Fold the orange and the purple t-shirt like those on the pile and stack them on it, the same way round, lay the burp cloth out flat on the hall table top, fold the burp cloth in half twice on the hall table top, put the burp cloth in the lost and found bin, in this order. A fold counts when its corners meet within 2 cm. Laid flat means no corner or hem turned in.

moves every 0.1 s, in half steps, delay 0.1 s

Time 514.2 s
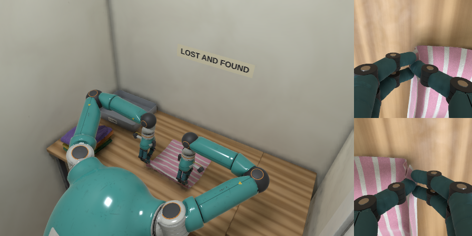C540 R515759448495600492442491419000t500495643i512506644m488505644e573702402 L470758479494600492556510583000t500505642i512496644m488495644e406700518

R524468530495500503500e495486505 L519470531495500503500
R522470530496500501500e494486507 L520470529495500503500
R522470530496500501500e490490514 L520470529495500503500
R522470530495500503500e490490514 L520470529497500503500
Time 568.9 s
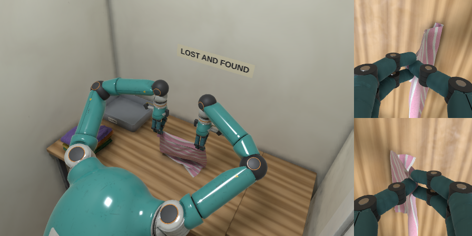C540 R531719463500600500450500413000t500495642i512505644m488505644e566683402 L484719489500600500550500586000t500504642i512496644m488495644e416682511

R484450490500506498500e481460491 L496448501502506500500
R482450488502506499500e482462489 L495450497502506500500
R481450485502506499500e484468490 L490450491502504499500
R482450481502504499500 L486450488502504499500
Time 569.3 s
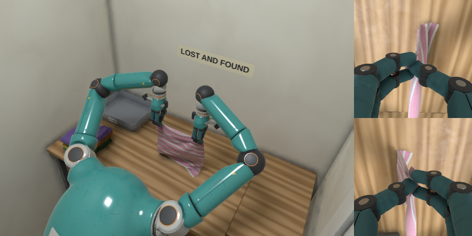C540 R527708461501600501446501416000t500495642i512505644m488505644e562675400 L483708489500600501553499585000t500503642i512496644m488495644e416677508

R477454476502504499500 L483450484502506499500
R476458474502504499500 L483452477502506499500
R475462469502504499500 L482458473504504499500
R473466465503506497500 L478464470504504499500t500478486
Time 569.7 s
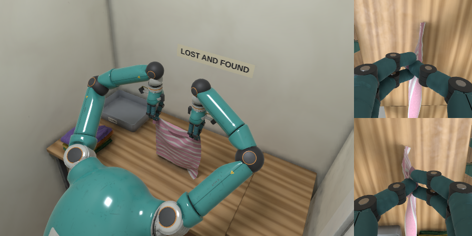C540 R522698455503600503444504418000t500495642i512505644m488505644e559670398 L479697485501600503556497583000t500503642i512496644m488495644e415672505

R472472460 L475472465502504499500
R471478460502502499500 L473478465500502498500
R472484462 L475484467500502498500i500517491
R475490465500502500500 L476488472
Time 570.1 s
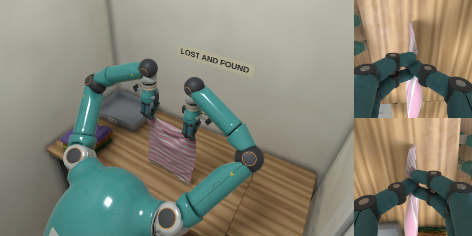C540 R516692447505600505441507419000t500495642i512505644m488505644e558667395 L474691478503600505558494581000t500503642i512496644m488495644e412669503

R484492473 L481494477502502500500
R492496484 L488498483
R498500493 L494500490
R499500498
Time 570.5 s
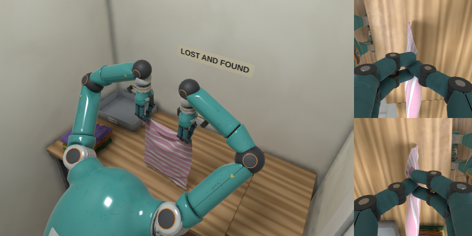C540 R513691442505600505441507420000t500495642i512505644m488505644e558666393 L470690473503600506559493580000t500503642i512496644m488495644e411668502

hold
hold
hold
hold
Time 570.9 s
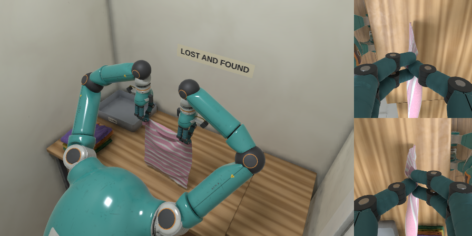C540 R512691442505600505441507420000t500495642i512505644m488505644e558666393 L470690473503600506559493580000t500503642i512496644m488495644e411668502

hold
hold
hold
hold
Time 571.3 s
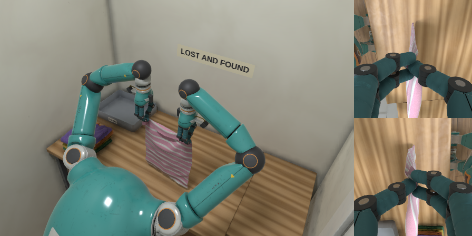C540 R512691442505600505441507420000t500495642i512505644m488505644e558666393 L470690473503600506559493580000t500503642i512496644m488495644e411668502

hold
hold
hold
hold
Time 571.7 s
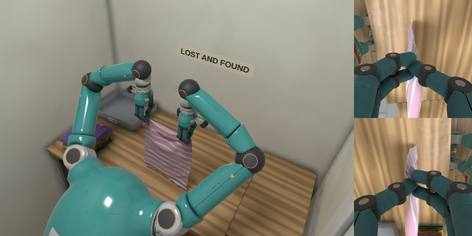C540 R512691442505600505441507420000t500495642i512505644m488505644e558666393 L470690473503600506559493580000t500503642i512496644m488495644e411668502

hold
hold
hold
hold
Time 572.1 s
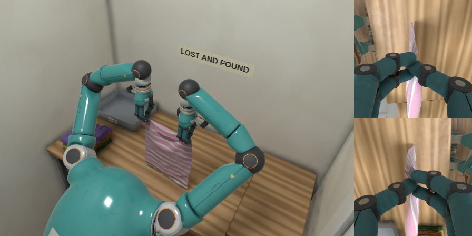C540 R512691442505600505441507420000t500495642i512505644m488505644e558666393 L470690473503600506559493580000t500503642i512496644m488495644e411668502

hold
hold
hold
hold
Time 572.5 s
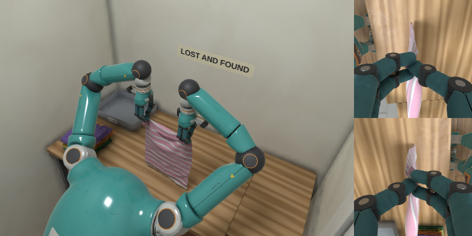C540 R512691442505600505441507420000t500495642i512505644m488505644e558666393 L470690473503600506559493580000t500503642i512496644m488495644e411668502

hold
R503504505 L505504505
R507506512 L509508513498500500500
R514510520 L514512520
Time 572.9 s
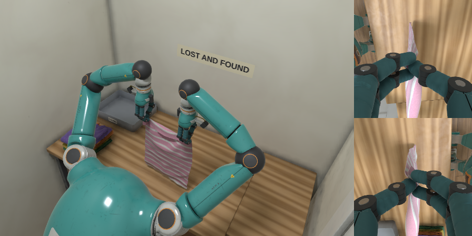C540 R513692443505600505441507420000t500495642i512505644m488505644e558667393 L471691474503600506559494580000t500503642i512496644m488495644e411668503

R517512525498500501500 L516514527498500501500e503508505
R522514530 L520518529
R525516535498500501500 L523520534498500501500
R524518537e503510513 L524520537
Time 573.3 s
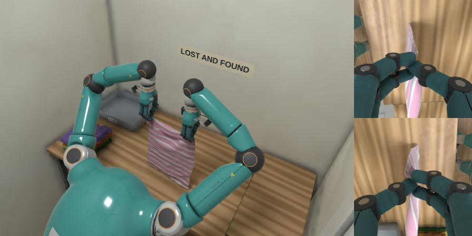C540 R518695449503600503441504419000t500495642i512505644m488505644e559670397 L475694481502600504559496581000t500503642i512496644m488495644e413671505

R524518537500502502500e501508513 L524518539
R525518533498500501500e503512515 L524518537498500501500
R525520533498500501500e504514517 L525520535497500503500e510506502
R525522533498500501500e505514515 L523520534498500501500e505498497
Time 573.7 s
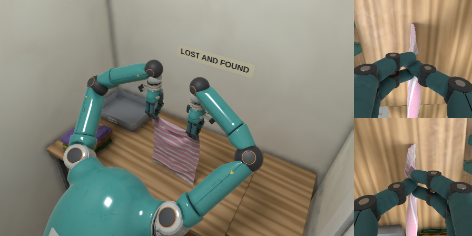C540 R523699457502600501441502420000t500495642i512505644m488505644e560672400 L481699489500600502559499581000t500503642i512496644m488495644e416673506

R525524531498500501500 L521518532498500501500e506502499
R524526530498500501500 L520522529
R522528530 L522526530
R520530527 L520528529
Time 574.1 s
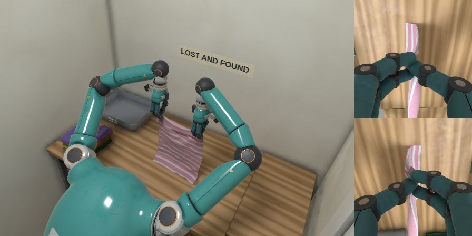C540 R528705463501600499441500420000t500495642i512505644m488505644e560676404 L486703496499600500559500581000t500503642i512496644m488495644e418675507

R521530526 L520530527
R521530526 L521532526
R521532526 L519532523e508506502
R521534526 L517530525e504498499
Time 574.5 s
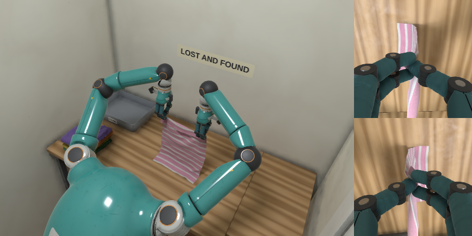C540 R533711469501600499441500420000t500495642i512505644m488505644e562680406 L490710501499600500559500581000t500503642i512496644m488495644e420678508

R521534526 L517530525e506502501
R519534525 L519532525
R519534525 L520534527
R519532525 L520534527
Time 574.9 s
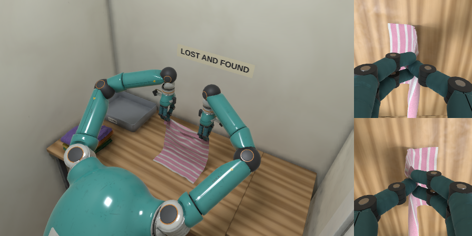C540 R538719475501600499441500420000t500495642i512505644m488505644e562684409 L494717507499600500559500581000t500503642i512496644m488495644e422680509

R516532527 L519532525
R516532527e497510512 L521534526
R514530526 L522536528
R516528527 L521536526
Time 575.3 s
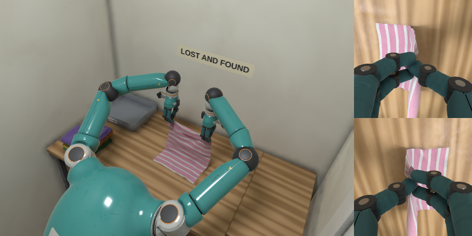C540 R541726480501600499441500420000t500495642i512505644m488505644e562686412 L499725513499600500559500581000t500503642i512496644m488495644e426684510

R516530527 L521534526
R516532527 L518532527
R516532527 L516530527
R515530524 L515528522
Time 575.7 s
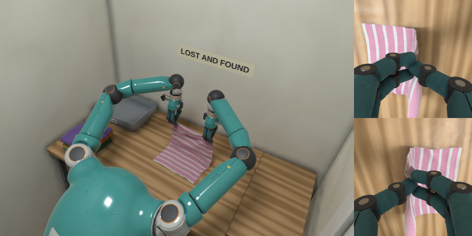C540 R545733486501600499441500420000t500495642i512505644m488505644e561690416 L503732519499600500559500581000t500503642i512496644m488495644e430688510

R514524520 L514526518
R515518516 L509520513
R510512511 L506514508
R505506505
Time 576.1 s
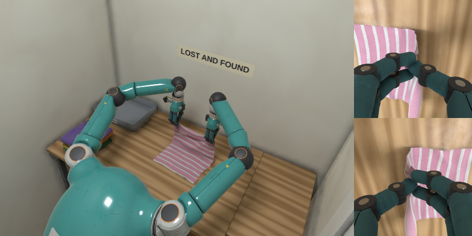C540 R548737490501600499440500420000t500495642i512505644m488505644e561693418 L505737522499600501559500581000t500503642i512496644m488495644e432691510

hold
L500500500
hold
hold
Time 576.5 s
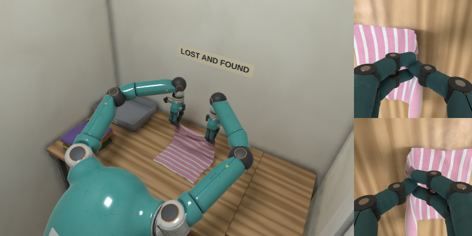C540 R548737490501600500441500420000t500495642i512505644m488505644e561693418 L505737522499600501559500581000t500503642i512496644m488495644e432691511

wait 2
R499504496 L497502497
R496508491 L494504492
R489514487 L489512487
R484516482 L485518484
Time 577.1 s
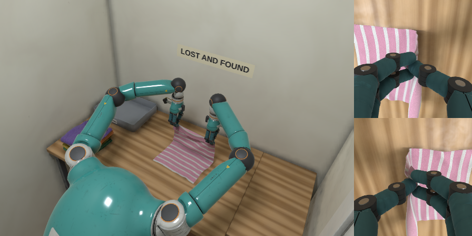C540 R547739488501600500441500420000t500495642i512505644m488505644e562694417 L504738520499600501559500581000t500503642i512496644m488495644e430691511

R482520479e512500482 L481520483
R483522477 L482520481
R481522477500500502500 L480522479
R483524477 L480524479
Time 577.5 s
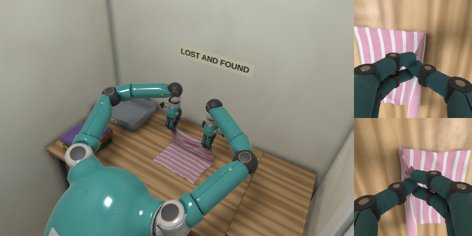C540 R543744484501600500441500420000t500495642i512505644m488505644e565695413 L500743516499600501559500581000t500503642i512496644m488495644e425692513

R484524480 L482524479
R486524480 L482524481
R486526480 L482526481e485502505
R484528480 L480526481498500501500e483502504
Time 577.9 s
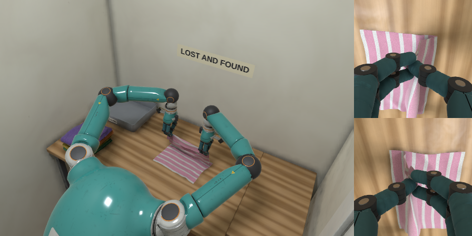C540 R539749479501600500441500420000t500495642i512505644m488505644e567697410 L496749512499600501559500581000t500503642i512496644m488495644e421694515

R484528480 L480526479
R485530478 L482528479
R484530480 L484528482
R486530480e507504489 L484530482
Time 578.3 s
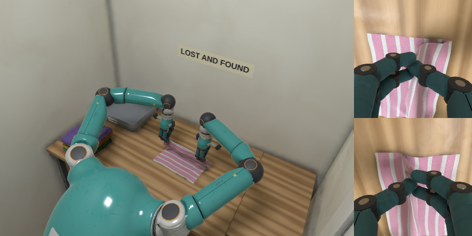C540 R536756475501600500441500420000t500495642i512505644m488505644e569699408 L492755507499600500559501581000t500503642i512496644m488495644e418695516

R486530480 L482530479
R484528480 L482528479
R484528482 L484528482
R486528482 L486530482
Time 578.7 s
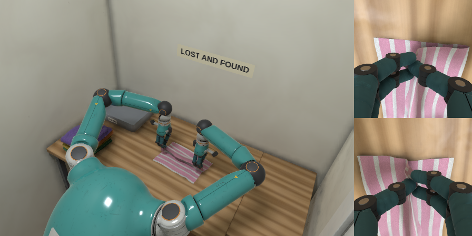C540 R532762470501600500440500420000t500495642i512505644m488505644e570701407 L488761503499600500559501581000t500503642i512496644m488495644e415698517

R488526483 L488526483
R490522483 L489522485
R493518488 L492518490
R496512493 L493514494
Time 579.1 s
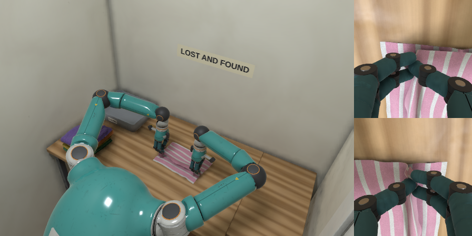C540 R530767467501600500440500420000t500495642i512505644m488505644e571703406 L486766500499600500559501581000t500503642i512496644m488495644e414700518

R497506495 L497508497
hold
R500500500
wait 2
R500500500498500501500 L498500500498500501500
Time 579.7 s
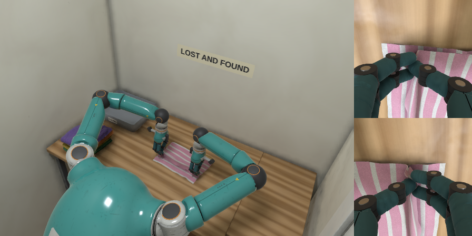C540 R530768467500600500441500420000t500495642i512505644m488505644e572703405 L486767499499600500559501581000t500503642i512496644m488495644e414700518

R499500498495500503500 L498500500495500503500
R499500498490500506500 L498500500492500506500
R499500498487500509500 L498500500490500508500
R499498496485500511500 L499500498485500511500
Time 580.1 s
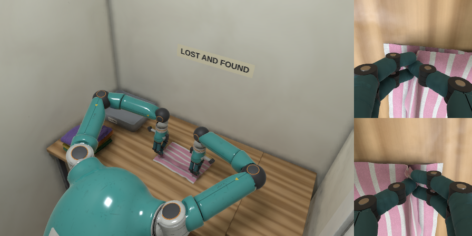C540 R529768466497600494441494420000t500495642i512505644m488505644e571704407 L485767499495600495559506581000t500503642i512496644m488495644e415701518

R497498495485500511500 L497500495483500512500
R497498497485500511500 L497500495483500512500e519504498
R499500498483500512500 L499500498485500513500
R499500498483500512500 L499500498485500511500m500518492
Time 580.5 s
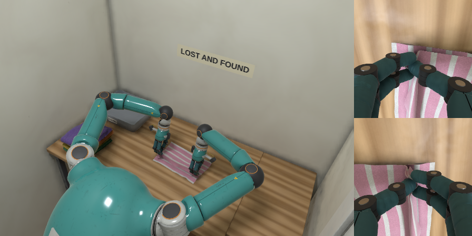C540 R528767465488598483442479421000t500495642i512505644m488505644e570706410 L484767498487598483558522579000t500503642i512496644m488495644e419702518

R497502497483500512500 L497502495483500512500
R497502495483500512500 L499502496483500512500
R499504496483500510500e492506515 L500504498485500511500t500478485i500517491m500517491
R499506496485500511500 L499506498485500511500m500517491
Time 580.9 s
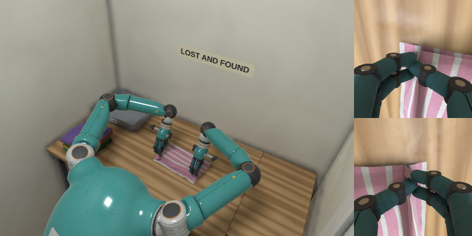C540 R528768464479593470444464425000t500495642i512505644m488505644e569708413 L484767497478593471555536575000t500503642i512496644m488496644e422705518

R498504500487500509500 L499506498487500509500
R500504500490500508500 L498504500490500508500t500477485
R500504498493500504500 L498502500493500504500
R499502498
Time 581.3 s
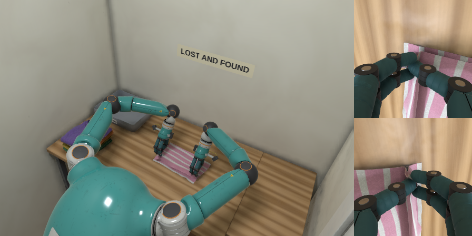C540 R527768463473589462447454429000t500495642i512505644m488505644e568711415 L484768496472589463552546572000t500503642i512497644m488496644e425708517

hold
Li500517490
L500500500
hold
Rt500521488i500484492m500483492 Lt500479487i500516492m500516492
Rt500516491i500488494m500488494 Lt500484491i500511494m500512494
R502500500t500510495i500493497m500492497 L501498502t500490495i500507497m500507497
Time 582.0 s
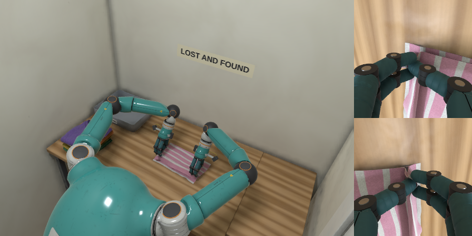C540 R527769463473588462447453429000t500495643i512505644m488505645e567711415 L483768496472588463552547571000t500503643i512496644m488496644e425708517

R504498501t500507497i500495498m500495498 Lt500493497i500504498m500505498
R503498503t500504498i500497499m500497499 Lt500496498i500503499m500503499
R501496504t500503499i500498499m500498499 L502498500t500497499i500501500m500502500
R501496502t500502500i500499500m500498500 L501496502t500498499m500501500
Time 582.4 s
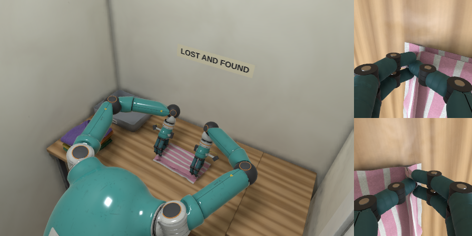C540 R528768464473588462447453429000t500494643i512506645m488506645e567710416 L484768497472588463552547571000t500504643i512496645m488494645e425708517

Rt500501500m500499500 Lt500499500i500501500
R500498500i500499500 L500498500i500500501m500502499
L500498500t500499500m500502499
Rt500501500
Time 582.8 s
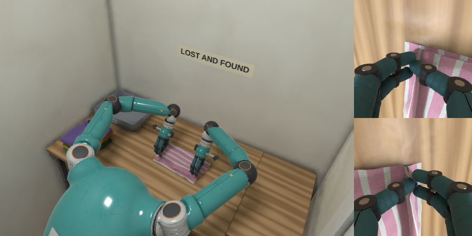C540 R528768464473588462447453429000t500494644i512507646m488507646e567710416 L484767497472588463552547571000t500505644i512495646m488493646e425707517

Rm500499500
hold
Lm500502500
hold
Lt500499500
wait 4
Rt500497500i500502500m500502500 Lt500502500i500497500m500499500
Rt500490501i500509501m500509501 Lt500511501i500489501m500491500
Rt500484501i500514501m500515501 Lt500518501i500483501m500485500
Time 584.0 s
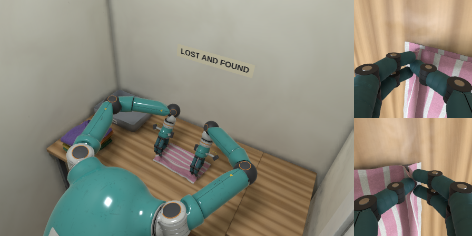C540 R528768464473588462447453429002t500490645i512510646m488509646e567710416 L484767497472588463552547571000t500508645i512492646m488492646e425707517

Rt500486501i500513501m500514501 Lt500516500i500485500m500485500
Rm500509500 Lt500510500
Ri500504500
Li500498500
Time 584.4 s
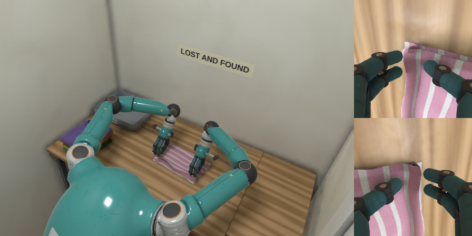C540 R528768464473588462447453429029t500476646i512523647m488523647e567710416 L484767497472588463552547571030t500524645i512477646m488477646e425707517

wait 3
R500500500502500499500 L500500500502500500500
R500500500505500497500 L502500500505500497500
R498500500507500496500 L502500499508500494500
R498500501512500493500 L500498498510500492500
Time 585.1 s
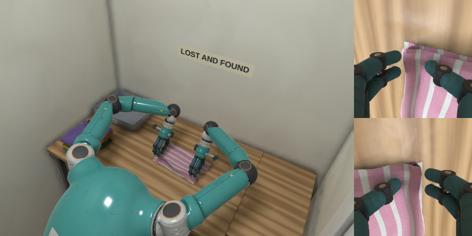C540 R528768464474590464447456428030t500476646i512523647m488523647e568710415 L484767497473590465553544573030t500524645i512477646m488477646e424707517

R498500500515500489500 L499500498513500491500
R499500498515500489500 L499502496515500489500
R496502499515500489500 L499502496517500488500
R498502500517500488500e506482483 L500500498517500488500
